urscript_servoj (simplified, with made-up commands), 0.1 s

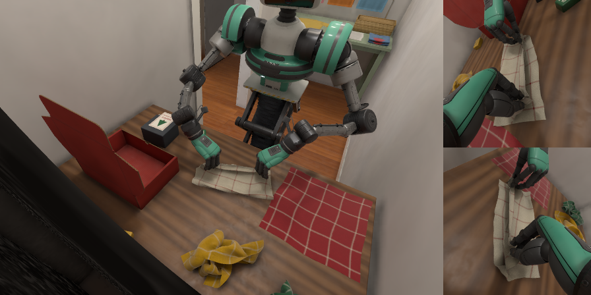R joints 53 22 -46 76 76 -77 -56, 529 -39 42, 1 1 -100, 2 100 1, 0, tips 14 41 124, 22 53 126, 4 52 126, -13 47 122, -28 49 109. L joints 19 41 -23 116 54 -70 -14, 454 150 44, 2 -1 -100, -66 75 -2, 0, tips 14 -39 125, 22 -51 126, 4 -50 126, -12 -47 122, -28 -49 109. Torso joints 260. Base. Camera 1014 267 694, -63 -34 -70, -51 86 4
right: servoj([0.9275, 0.3876, -0.8027, 1.3299, 1.3250, -1.3456, -0.9765])
right: rq_move(255)
right: set_thumb([0.014, 0.041, 0.124])
right: set_index([0.022, 0.053, 0.126])
right: set_middle([0.004, 0.052, 0.126])
right: set_ring([-0.013, 0.047, 0.122])
right: set_little([-0.028, 0.049, 0.109])
left: servoj([0.3345, 0.7220, -0.3947, 2.0223, 0.9396, -1.2132, -0.2512])
left: rq_move(255)
left: set_thumb([0.014, -0.039, 0.125])
left: set_index([0.022, -0.051, 0.126])
left: set_middle([0.004, -0.050, 0.126])
left: set_ring([-0.012, -0.047, 0.122])
left: set_little([-0.028, -0.049, 0.109])
set_torso([0.260])
set_base([0.000, 0.000, 0.0000])

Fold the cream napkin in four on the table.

right: servoj([0.9617, 0.3644, -0.7810, 1.3064, 1.3032, -1.3234, -0.8903])
right: set_thumb([0.016, 0.051, 0.121])
right: set_index([0.021, 0.044, 0.123])
right: set_middle([0.004, 0.049, 0.124])
right: set_ring([-0.013, 0.048, 0.122])
left: servoj([0.3758, 0.7174, -0.3638, 2.0061, 0.9507, -1.2315, -0.2178])
left: set_thumb([0.016, -0.053, 0.121])
left: set_index([0.020, -0.042, 0.123])
left: set_middle([0.004, -0.046, 0.124])
